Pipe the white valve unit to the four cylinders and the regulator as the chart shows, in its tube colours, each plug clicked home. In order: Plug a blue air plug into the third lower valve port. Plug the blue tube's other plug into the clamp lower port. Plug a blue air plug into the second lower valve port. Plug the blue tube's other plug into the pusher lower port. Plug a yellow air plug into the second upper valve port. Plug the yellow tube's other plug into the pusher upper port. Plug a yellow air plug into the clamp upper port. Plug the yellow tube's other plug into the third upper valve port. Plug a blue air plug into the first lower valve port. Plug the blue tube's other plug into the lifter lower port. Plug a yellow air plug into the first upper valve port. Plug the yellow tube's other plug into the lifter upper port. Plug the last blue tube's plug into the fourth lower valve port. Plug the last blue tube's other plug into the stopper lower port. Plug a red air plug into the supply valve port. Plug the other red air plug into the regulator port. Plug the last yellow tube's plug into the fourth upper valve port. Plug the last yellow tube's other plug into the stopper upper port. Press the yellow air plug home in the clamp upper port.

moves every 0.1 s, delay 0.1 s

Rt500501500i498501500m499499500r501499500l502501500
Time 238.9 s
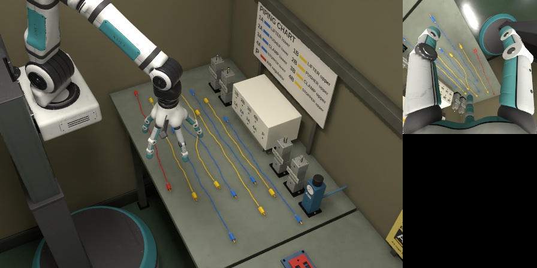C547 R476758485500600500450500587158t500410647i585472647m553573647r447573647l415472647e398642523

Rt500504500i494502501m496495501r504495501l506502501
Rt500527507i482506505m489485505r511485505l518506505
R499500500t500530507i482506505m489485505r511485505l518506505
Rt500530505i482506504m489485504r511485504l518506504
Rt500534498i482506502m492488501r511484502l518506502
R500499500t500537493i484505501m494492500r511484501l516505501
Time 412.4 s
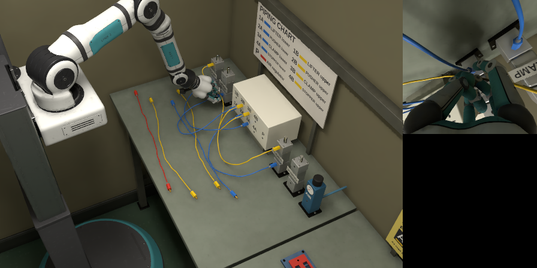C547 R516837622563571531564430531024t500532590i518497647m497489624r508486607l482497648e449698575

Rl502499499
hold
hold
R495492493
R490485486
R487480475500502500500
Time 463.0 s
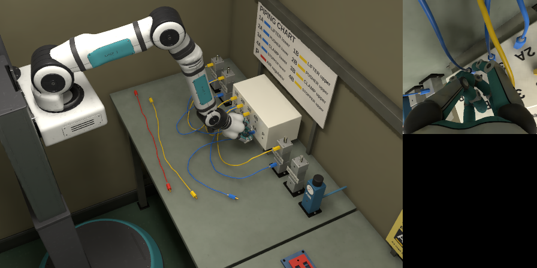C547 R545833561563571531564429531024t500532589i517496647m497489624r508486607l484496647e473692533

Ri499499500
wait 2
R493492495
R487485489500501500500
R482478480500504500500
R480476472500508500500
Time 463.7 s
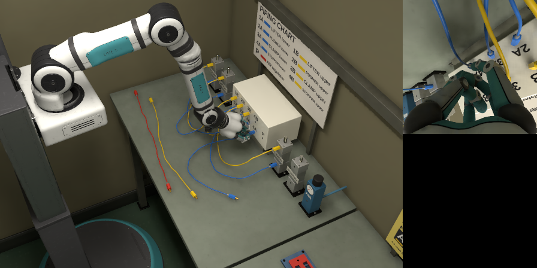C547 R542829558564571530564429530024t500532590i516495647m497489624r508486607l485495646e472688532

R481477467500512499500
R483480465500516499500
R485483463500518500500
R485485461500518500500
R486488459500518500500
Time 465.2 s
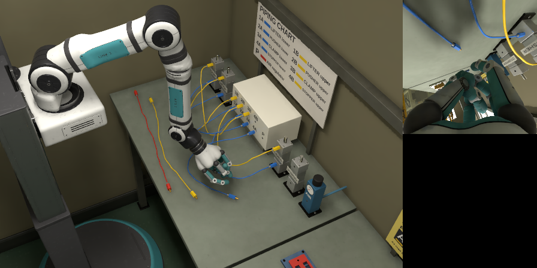C547 R523828499565570471564428471024t500532589i516495647m497489624r508486607l485495646e472681517

R498524495
R498513498
hold
hold
hold
hold
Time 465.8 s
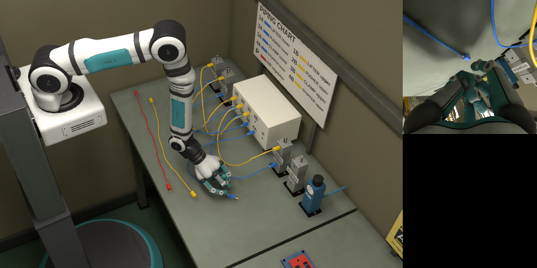C547 R522837497565570470563428470024t500532589i516495647m497489624r508486607l485495646e475692516

hold
R505503498
R510507496499501500500
R511513495
R508517496
R503516497
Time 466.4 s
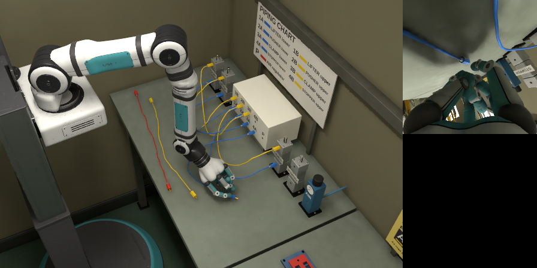C547 R526841496565570468563428470024t500532590i516495647m497489624r508486607l485495646e476695515

R500511499
R499505500
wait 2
R499499500
Ri492502499l508502499
Ri487504494l512504495
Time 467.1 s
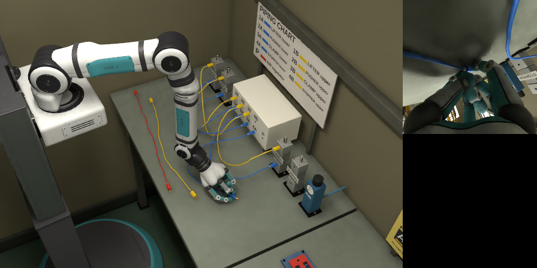C547 R527846496565570469563428470024t500532589i515495647m497489624r508486607l485495646e477701515

Ri486504493l513504494
Ri484504490l516504490
Ri484502490l516502490
Rl516501490
Ri484501490
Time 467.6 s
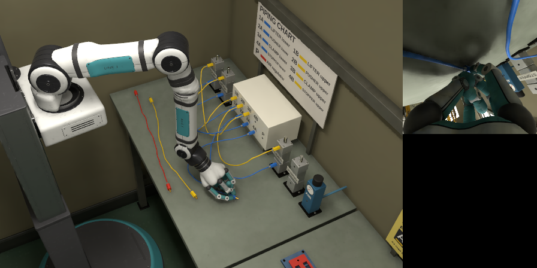C547 R527846496565570469563428470024t500532589i510499645m497489624r508486607l490499645e477701515

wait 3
R501490499
R504481499500499500500
R509475498500494500500
R515475497501489501500
R520478496501485501500
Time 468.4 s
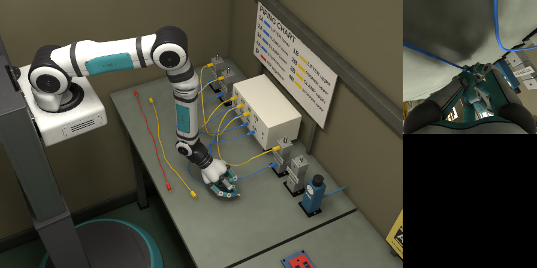C547 R529839496566570471564428473024t500532590i510499645m497489624r508486607l490499645e476695513

R522482495501482501500
R523486495501481502500
R525488496501481502500
R526490497500482502500
R526492497500482502500
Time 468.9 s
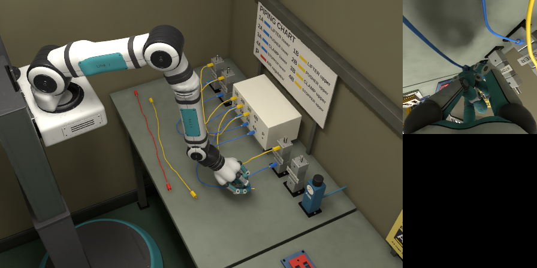C547 R541831494569572493572431493024t500532589i510499645m497489624r508486607l490499645e473687501

R526493497500481501500
R526494497500481501500
R525495499500482502500
R524496500500483502500
R525498502500484502500
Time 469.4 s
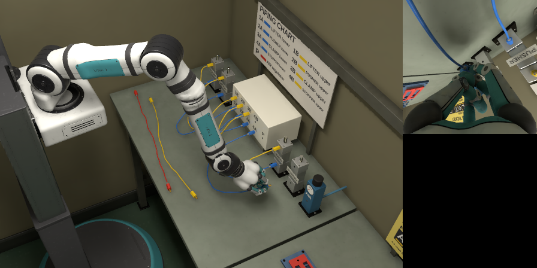C547 R556828494565574515572433518024t500532589i510499645m497489624r508486607l490499645e473689493

R528499504500485501500
R526500506500489501500
R522501507
R514501506
R505500504
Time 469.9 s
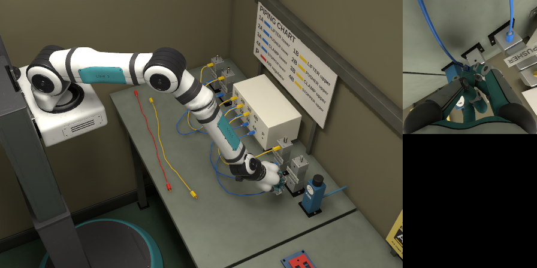C547 R570828496559576528568435533024t500532590i510499645m497489624r508486607l491499645e475698492

hold
R498498500
hold
hold
hold
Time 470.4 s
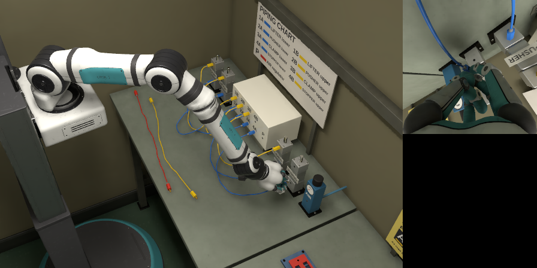C547 R571829497559576528568435533024t500532589i510499645m497489624r508486607l491499645e475699492

R498498501
hold
hold
hold
R500505503499499501500
R501512506498498503500
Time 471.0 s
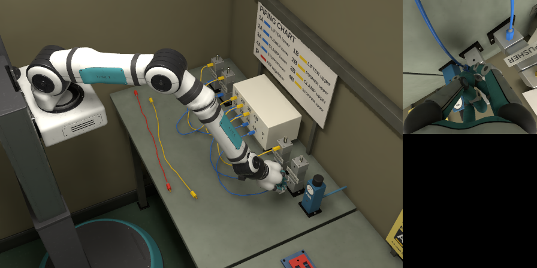C547 R571829497559576528568435533024t500532590i510499645m497489624r508486607l491499645e475699492

R503516508497498504500
R504515508498499504500
R505511507
R506505505
R505501504
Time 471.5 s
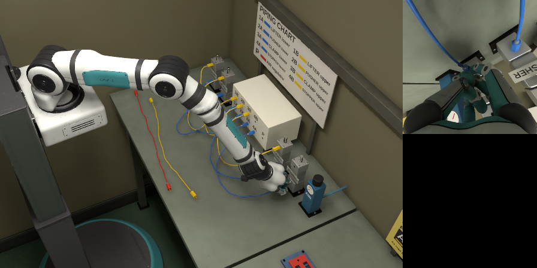C547 R574836500554580527571440536024t500532589i510499645m497489624r508486607l491499645e476707495

R504499503
R504497503
R504496503
R505496503
R505496503
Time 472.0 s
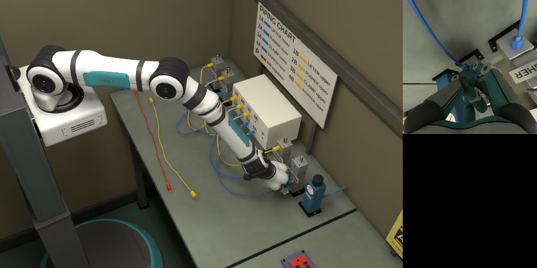C547 R576836502554580527571440536024t500532589i510497646m497489624r508486607l491497645e477709496

hold
R502497502
hold
hold
Ri502499499l498499499
Ri507498500l493498500
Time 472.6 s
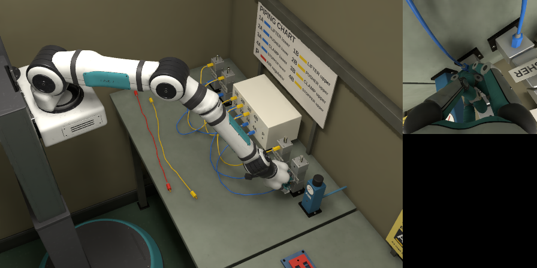C547 R577836502553580527572440536024t500532590i510496646m497489624r508486607l491495645e477709497

Ri508498500l492498500
Ri508498500l492498500
Ri503500501l497500501
Ri499501501l500501502
Rl502502502
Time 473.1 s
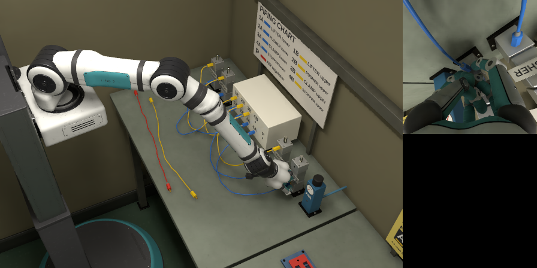C547 R578836502554580527571440536024t500532589i518493646m497489624r508486607l482493645e477709497

hold
hold
R494499499500500498500
R490499497501500497500
R488499495502500496500
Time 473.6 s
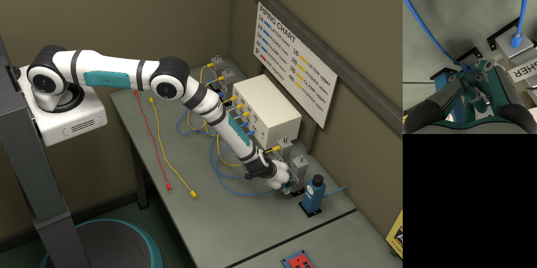C547 R576836502555579527570439536024t500532590i516494646m497489624r508486607l484495647e477709497

R488500495503500495500
R489501495503501495500
R490501495502501495500i500501501
R492504497502501495500
R495506499502500496500
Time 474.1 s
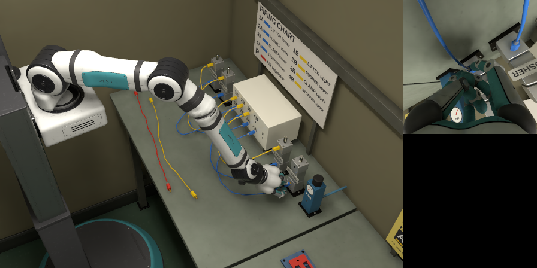C547 R571836499562573530565431532024t500532589i516495647m497489624r508486607l484495647e476707493

R497505500501500498500
hold
hold
R499498500
Ri492502499l507502499
hold
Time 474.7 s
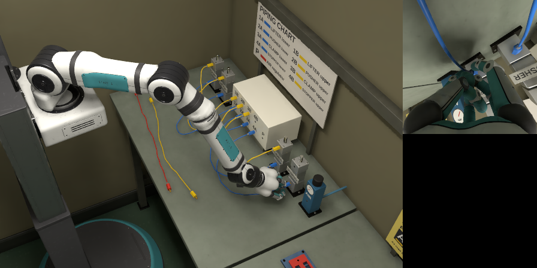C547 R571838499564571531564429531024t500532589i516495647m497489624r508486607l485495647e476709492

Ri493502499l507502499
Rl504501500
Ri498501500
hold
hold
hold
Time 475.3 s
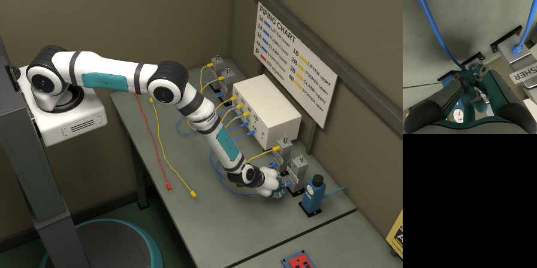C547 R571838499564571531564429531024t500532590i509497647m497489624r508486607l491497647e476709492

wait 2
R504498503
R509498505
R509498506
R509496505i498504498l502504499
R510496506i497508497l502509498
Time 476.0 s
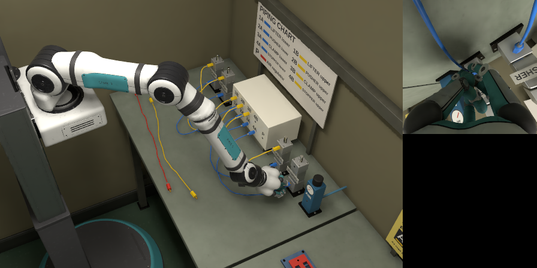C547 R572838500563571531564430531024t500532589i509494647m497489624r508486607l492494647e476710493

R511496506i496513496l503514497
R511496507i494515495l504514496
R509496506i493515495l505514496
R510494506l505514495
hold
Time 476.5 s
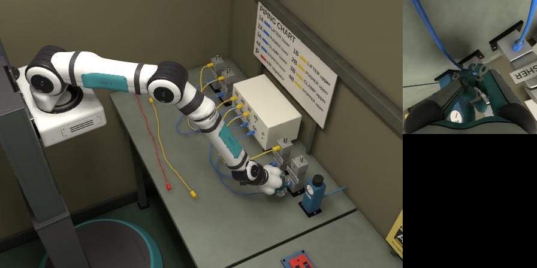C547 R574838500563572530565430531024t500532590i509495647m497489624r508486607l492495647e476710494

R507495504
R503497502
R503497502
hold
Ri499497499l502497499
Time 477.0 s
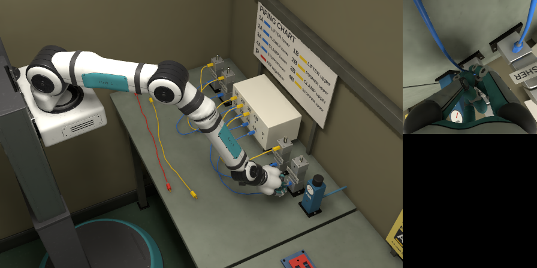C547 R573838500563572530565430531024t500532589i508499647m497489624r508486607l491499647e476710493

Ri499496499l503496499
Ri507496501l493496501
Ri509503501l491502501
Ri511508500l489509500
Ri511510500l489510500
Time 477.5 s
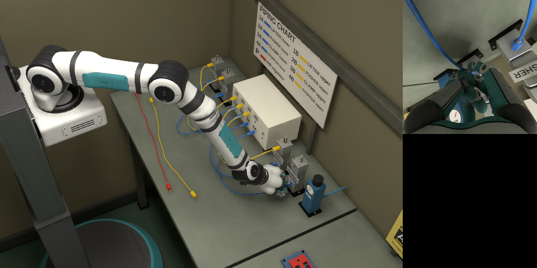C547 R574837501563571531564430531024t500532589i512493648m497489624r508486607l487493647e476709494

Ri503505499l496505499
Ri497497500l502497500
Ri495494500l505494500
hold
Ri498497499l503497499
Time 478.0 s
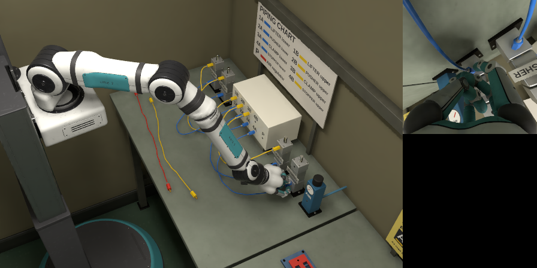C547 R574837501564571531564429531024t500532590i518498647m497489624r508486607l482498647e476710494

hold
hold
R488495497
R476491495
R465487498
R457485504500499500500
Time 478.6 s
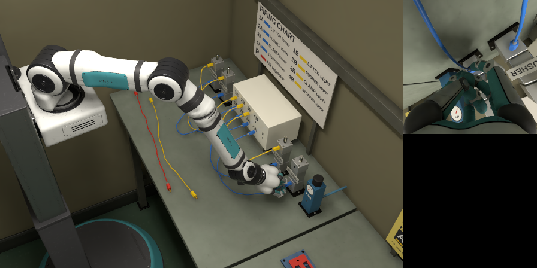C547 R570835500564571531564429531024t500532589i515495646m497489624r508486607l485495646e476705492

R452485511500497500500
R452485518500495500500
R453487523500492500500
R454488527500489500500
R456489529501487500500
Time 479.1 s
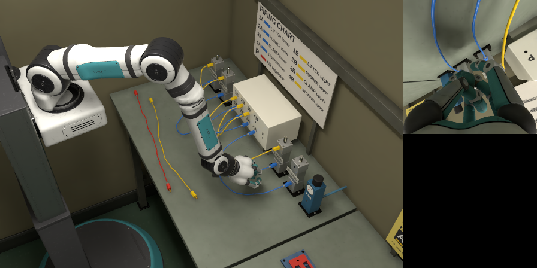C547 R546828506562571535561429536024t500532590i516495646m497489624r509486607l485495646e472688492

R457489531501486500500
R458490533500485500500
R459491534500485500500
R460492535501485500500
R461492536501485500500
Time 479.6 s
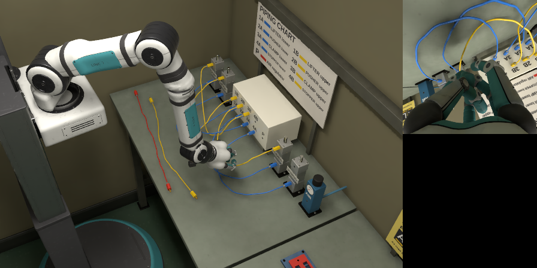C547 R524823523551571548551429550024t500532589i516495646m497489624r508486607l485495646e470679496

R461492537501485500500
R462493537500485500500
R462494537500485500500
R463494538501486500500
R464494538501486500500
